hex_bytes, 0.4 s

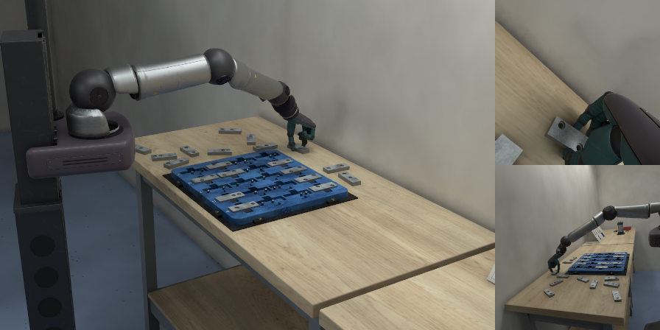R 175 798 2209, 0 100 0, 79 0 61, 16, tips 15 24 124, 15 66 126, 7 43 74, -9 40 66, -21 39 60. Base. Camera 810, 0 37 93, 100 0 0

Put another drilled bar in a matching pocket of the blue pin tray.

800800800800800800FFF8399F671386A5ED6E68048007E17F48007DE7FB7FF7E3800800800
